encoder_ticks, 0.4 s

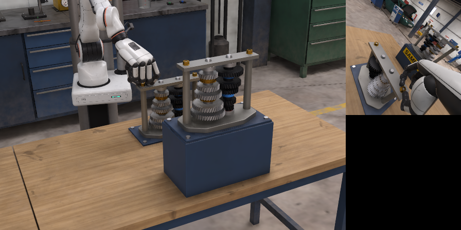R joints -11 12 93 15 54 -65, 648 208 1020, 0 1 -100, 70 72 0, 0, tips 13 51 156, 36 79 157, 9 64 101, -14 58 91, -30 57 82. Torso joints 425. Base. Camera 2315 79 1676, -90 13 -43, 16 99 -2
1928,2185,3111,2215,2668,1311,0,13,51,156,36,79,157,9,64,101,-14,58,91,-30,57,82,425,0,0,2048

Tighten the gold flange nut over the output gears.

1927,2185,3111,2214,2667,1314,5,14,46,155,36,84,157,9,63,101,-14,58,91,-30,57,81,425,0,0,2048
